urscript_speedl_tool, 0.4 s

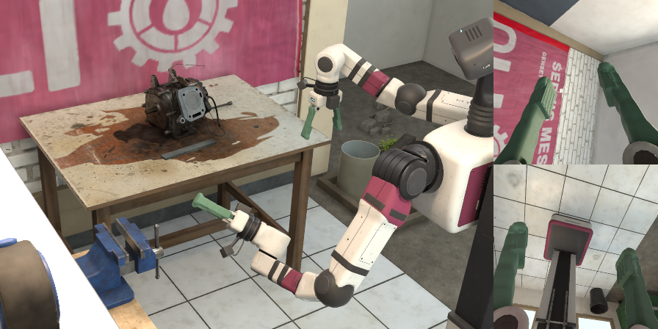R 255 901 1767, 0 100 0, 85 0 53, 100. L -71 946 1440, -89 -40 19, 11 -62 -77, 50. Camera 1983, 2 50 87, 100 -5 0

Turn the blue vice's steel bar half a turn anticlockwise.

speedl(in_tool([0.000, 0.000, 0.000, 0.00, 0.00, 0.00]), a=5) # right
rq_move(0) # right
speedl(in_tool([0.083, 0.025, 0.023, -0.69, 0.80, -0.68]), a=5) # left
rq_move(128) # left
